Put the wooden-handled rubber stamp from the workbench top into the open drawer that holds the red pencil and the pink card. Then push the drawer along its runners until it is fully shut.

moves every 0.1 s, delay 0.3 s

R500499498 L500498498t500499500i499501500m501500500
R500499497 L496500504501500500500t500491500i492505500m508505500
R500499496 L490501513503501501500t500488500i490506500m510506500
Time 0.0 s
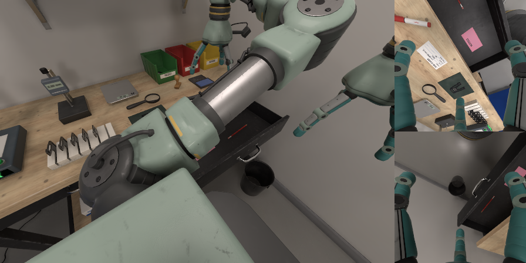C546 R578553307500600500443500582142t500418647i571541647m429541647e597502239 L518553383500600500557500418142t500582647i571459647m429459647e545511321

R502498493 L480504526505503501500t500489500i490505500m510506500
R504498491 L471505538508504502500t500492500i491505500m509505500
R506498487 L463506546509505503500t500494500i490505500m510505500
R508499485 L460507550511505503500t500495500i490506500m510506500
R510499482 L459507551511506503500t500495500i491506500m509506500
R513499479 L461508552512506503500t500493500i490506500m510506500
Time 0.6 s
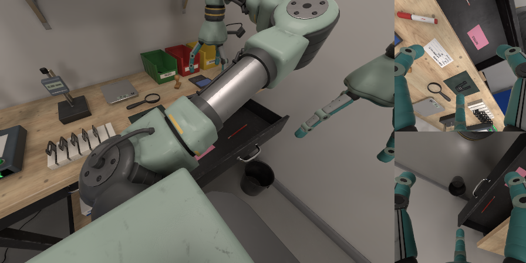C546 R578553306500600500443500582142t500418647i571541647m429541647e597502238 L514554390499600504555504417121t500569647i559466647m441466647e543513326

R515499477 L462508553511506503500t500492500i490506500m510506500
R516499476 L462509553512505503500t500492500i490506500m510505500
R516499476 L461509553511505503500t500492500i491505500m509505500
R516499476 L461510553512505503500t500492500i496502500m504502500
R516499476 L461511554511505503500t500491500i497502500m504502500
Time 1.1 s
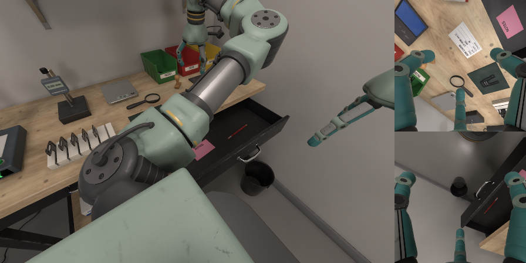C546 R583553299500600500443500582142t500418647i571541647m429541647e602502231 L499558412496598518548518414091t500559647i544475647m456475647e533520342

R516499476 L462514554511505503500t500490500m502501500
R515500477 L464519552510505503500t500495499i490506498m510506498
R514500479 L468526549510505502500t500497500i499500500m501501500
R513500481 L474532540508504502500t500494499i493504499m506504499
R511499484 L481536530t500498500i504498500m496498500
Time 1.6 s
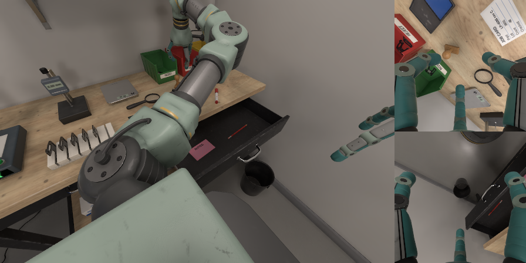C546 R589553290500600500443500582142t500418647i571541647m429541647e607502222 L483563434494594532541532415070t500546647i537479647m464479647e518527355

R508498487 L489533520i503498500m497498500
R505498490 L494527512
R503498493 L498518506
L499509501501500500500
L500503499
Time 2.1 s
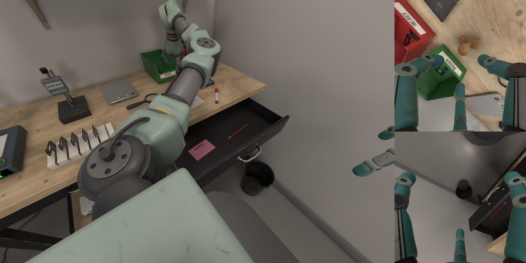C546 R594553283500600500443500582142t500418647i571541647m429541647e611503215 L474575450493591541536540416062t500540646i533481646m467481646e505537363

hold
hold
hold
hold
hold
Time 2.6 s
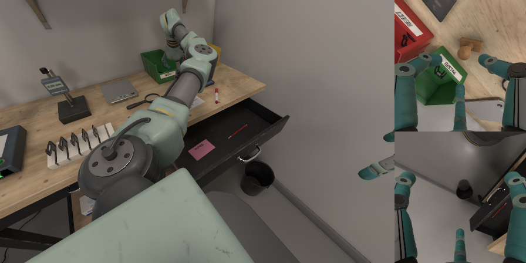C546 R595553282500600500443500582142t500418647i571541647m429541647e611502214 L473580453493591542536541416065t500541646i535480646m465480646e504540364

R499498497 L500497497
L500496496
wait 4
L500509500
L500521503
L499533506
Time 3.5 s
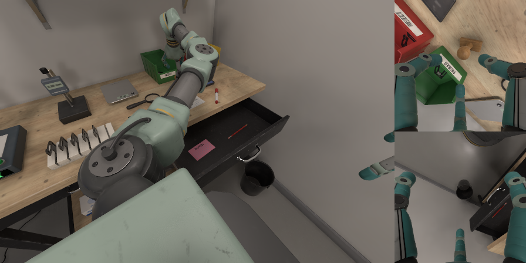C546 R595553282500600500443500582142t500418647i571541647m429541647e611502213 L473580452493591542536541416065t500541646i535480646m465480646e505540364

L497537508
L496533509
L496525508
L498514504
L499506501
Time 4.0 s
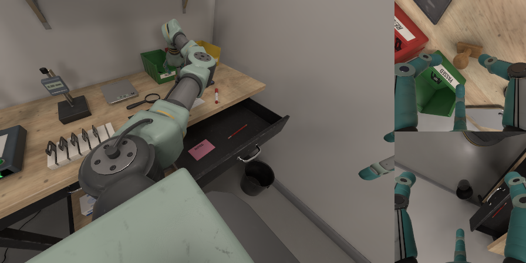C546 R595553282500600500443500582142t500418647i571541647m429541647e611502213 L473590454493591542536541416065t500541646i535480646m465480646e503546365

hold
hold
hold
hold
Lt500492500i493504500m507504500
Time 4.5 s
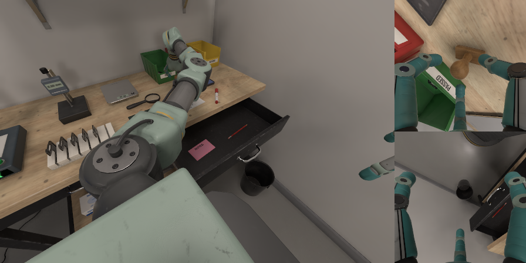C546 R595553282500600500443500582142t500418647i571541647m429541647e611502213 L472595457493591542536541416065t500541646i535480646m465480646e500550366

Lt500488500i490506500m510506500
Lt500488500i490506500m510506500
Lt500488500i490506500m510506500
Lt500488500i490506500m510506500
Lt500488500i490506500m510506500
Lt500499499i498501499m502501499
Lt500495497i492505496m507504496
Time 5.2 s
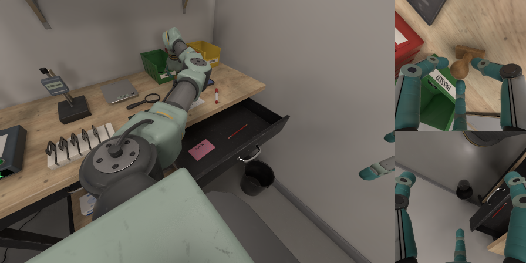C546 R595553282500600500443500582142t500418647i571541647m429541647e611502213 L472596457493591542536541416041t500528647i525486646m475486646e500550366

Lt500490495i486509492m512507493
Lt500489495
L500493497m512506495
L502485497
L505476496t500490496
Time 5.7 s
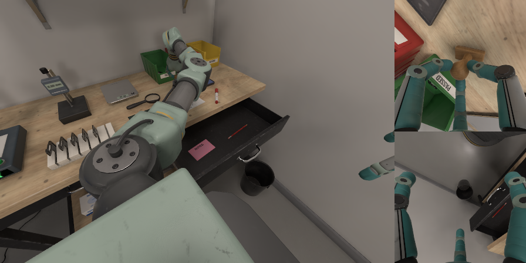C546 R595553282500600500443500582142t500418647i571541647m429541647e611502213 L472596457493591542536541416026t500520646i519489646m482490645e500550366

L507469495
L507468495
L506472495
L505480496
L503488497
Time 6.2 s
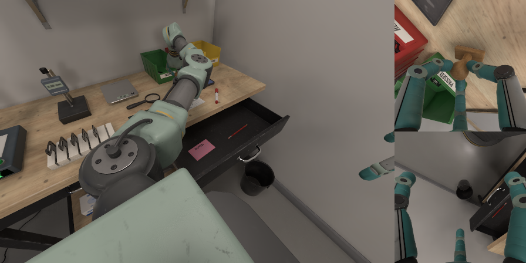C546 R595553282500600500443500582142t500418647i571541647m429541647e611502213 L474590456493591542536541416025t500520646i519489646m483490646e501547366

hold
hold
hold
L511498494500502500500
L524498489500504500500i488509494
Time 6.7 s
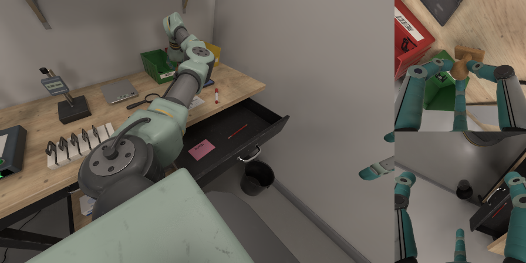C546 R595553282500600500443500582142t500418647i571541647m429541647e611502213 L475583455493591542536541416025t500520646i519489646m483490646e502542365

L541498483500508500500
L553497479501510500500
L561498475500511500500
L565499473500512500500
R499499498 L568499472500512500500
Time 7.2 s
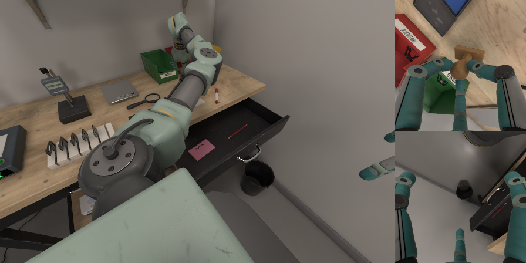C546 R595553282500600500443500582142t500418647i571541647m429541647e611502213 L483583452495591542532541415025t500520646i519489646m483490645e508543363

L570498472500512500500
L570497472500512500500
L568498473500512500500
L567498474500513500500
L566498474500513500500
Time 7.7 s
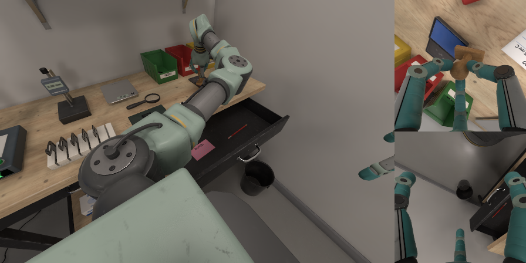C546 R595553282500600500443500582142t500418647i571541647m429541647e611502213 L510583443502590543518542411025t500520646i519489646m483490645e527544353

L568498475499513500500
L569500475499512499500
L570501475500512499500
L570501474500512499500
L570501473500513500500
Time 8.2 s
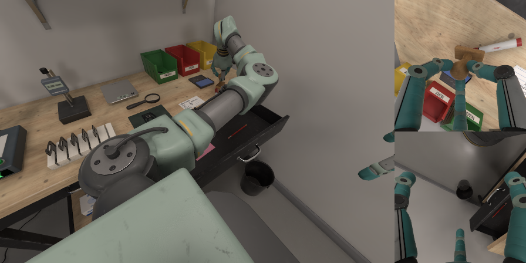C546 R595553282500600500443500582142t500418647i571541647m429541647e610502214 L537583433509591541502541409025t500520646i519490646m483490645e540545341

L569500473500513500500
L569499473500513500500
L569500473500512499500
L566508474500512499500
L560521476500511499500
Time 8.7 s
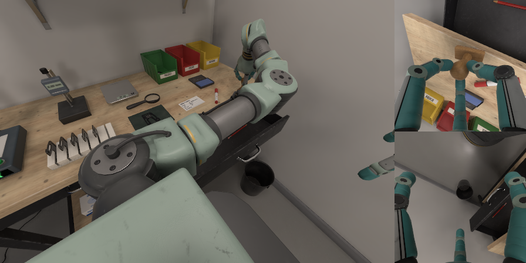C546 R595553282500600500443500582142t500418647i571541647m429541647e610502214 L565584423516591539487541410025t500520646i519490646m483490645e547545332

L544540482500508500500
L528555487500506500500
L512566493i488509493m510506495
L502571496
L498571498
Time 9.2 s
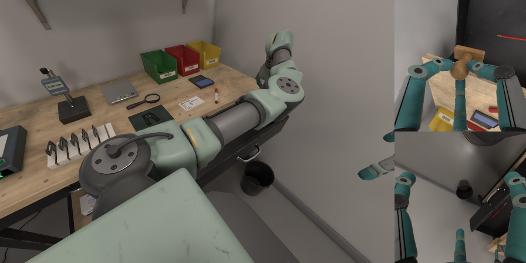C546 R594553282500600500443500582142t500418647i571541647m429541647e610502214 L588592414522591536474541413025t500520646i519490646m483490645e550547328

L497568499
L498560500
L499551501
L499539500
L499528499
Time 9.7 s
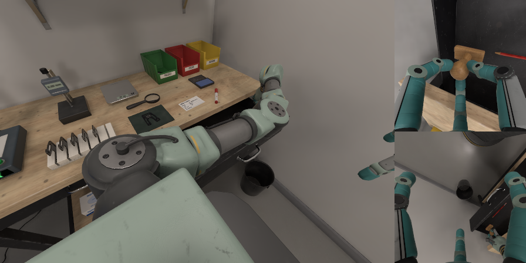C546 R594553282500600500443500582142t500418647i571541647m429541647e610502214 L590620413522591535472541413025t500520646i519490645m483491645e549564327

L498516498
hold
hold
L499499498
Lt500488494i486510492m512508494
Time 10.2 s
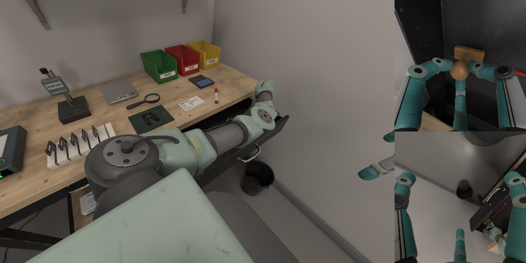C546 R594553282500600500443500582142t500418647i571541647m429541647e610502214 L591634414523591535472541413025t500520646i519490646m483490645e545573330

Lt500489495i486510493m510507495
Lt500488495i484511492m512509494
Lt500494497i492506496m506504497
L498498498t500501500i499500500m501500500
L498497498t500502500i501499500m499499500
Lt500503500i502499500m498499500
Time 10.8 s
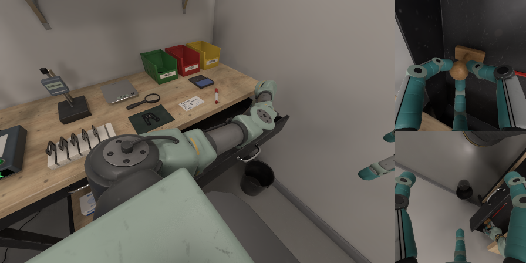C546 R595553282500600500443500582142t500418647i571541647m429541647e610502214 L591634414523591535472541413025t500520646i519490646m483490645e544573331

L497492496t500503500i503498500m497498500
L495481493t500508500i507496500m492496500
L493467487t500516501i514491501m485492501
L493453480499499501500t500523501i520488501m479488501e522478474
L498445471497499502500t500527500i523486500m476486500e524469475
L506442464493499505500t500528500i525485500m475485500e520458481
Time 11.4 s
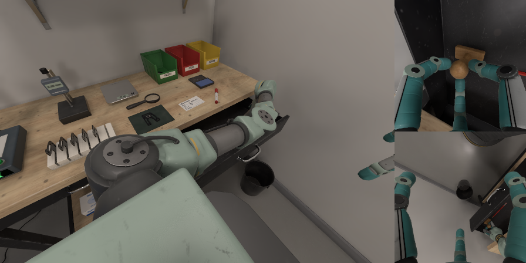C546 R595553282500600500443500582142t500418647i571541647m429541647e610502214 L590633413523591535472541413034t500525646i524487646m479488646e546573329

L514445457491499506500t500528500i525485500m475485500e517457484
L522453451489499508500t500527500i523486500m479488501e512460486
L527465444489499508500t500517500i515491499m484491500
L531478437489499508500m490495499
L532489433489499507500t500503499
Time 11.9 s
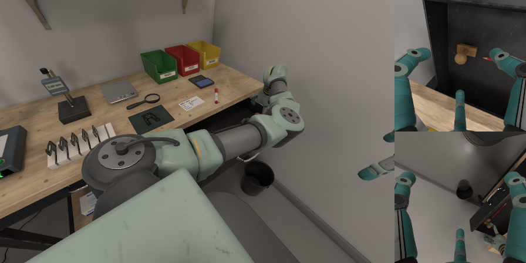C546 R594553282500600500443500582142t500418647i571541647m429541647e610502214 L591613403520593531471536411111t500564647i556468648m446469647e555561318

L533496431489499507500
L533498432490499506500
L531499433490499506500
L527506440491499505500
L521521449492499505500
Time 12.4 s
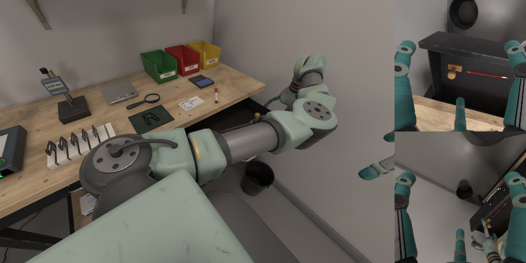C546 R594553282500600500443500582142t500418647i571541647m429541647e610502214 L602605379509598517470519407142t500582646i571459647m429459647e560551308

L515539465494500503500
L507553482496500502500
L501559495
L497558501
L496550501
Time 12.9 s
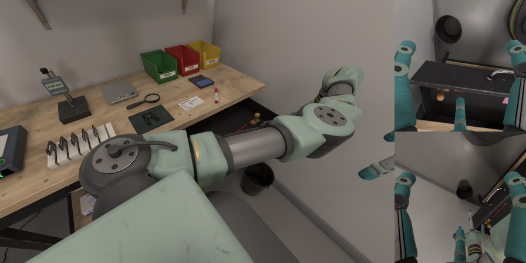C546 R594553282500600500443500582142t500418647i571541647m429541647e610502214 L613610356502600506470506405142t500582646i571459647m429459647e561551303

L496539501
L497525501
L497513501
hold
hold
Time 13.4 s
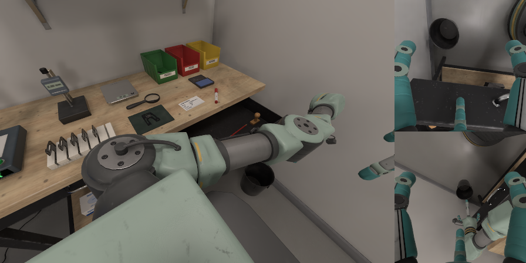C546 R594553282500600500443500582142t500418647i571541647m429541647e610502214 L614632355501600504470504405142t500582646i571459647m429459647e558563308

hold
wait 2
L490500508503501501500
L483503518505501503500
L474505528508502505500
L469507535510502506500
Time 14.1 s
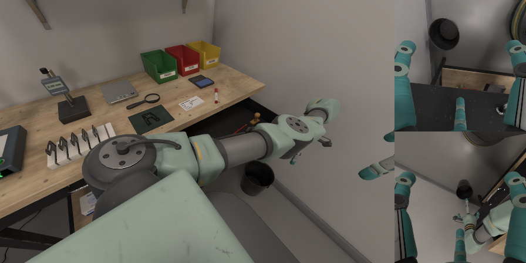C546 R594553282500600500443500582142t500418647i571541647m429541647e610502214 L614635355501600504470504405142t500582646i571459647m429459647e557565312

L463508540512503507500
L457510549514503508500m492494497
R498499501 L453512553514503508500m486490495
L452513556514503508500m483489494
L451512556514503508500m482489493e487519515
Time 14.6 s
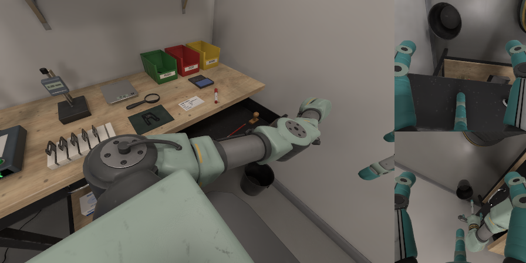C546 R594553282500600500443500582142t500418647i571541647m429541647e610502214 L607638366496599514467512406139t500582646i571459647m440467650e556568312

L450511556515503509500m483490492
L450511555515503509500m483491491
L450511554515503509500m484492491
L451510554515503508500m485493491
L454509553514503508500m485494492
